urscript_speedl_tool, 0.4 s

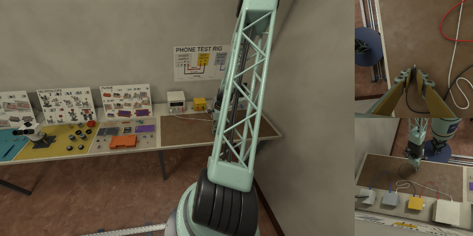R 300 802 691, 0 100 0, 14 0 99, 22. Base. Camera 830, 0 69 72, 100 0 0

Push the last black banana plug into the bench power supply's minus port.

speedl(in_tool([0.000, 0.000, 0.007, 0.00, 0.00, 0.00]), a=5)
rq_move(223)
set_base([0.000, 0.000, 0.000])
